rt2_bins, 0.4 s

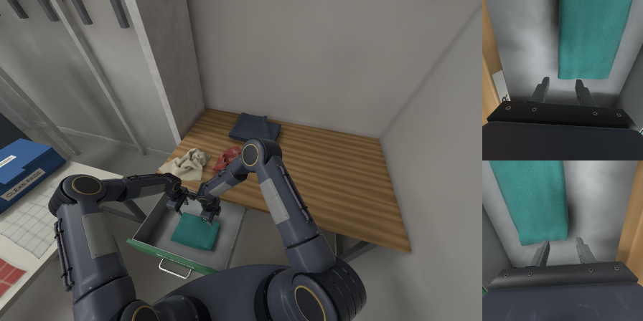R 451 37 761, 0 0 -100, 87 -50 0, 50. L 533 180 760, -1 0 -100, -87 50 1, 50. Base. Head -12 48. Camera 51 -15 1602, 65 -14 -74, -21 -98 0

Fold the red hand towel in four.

0 128 128 135 128 127 128 138 128 128 136 128 127 128 139 128 128 128 128 128
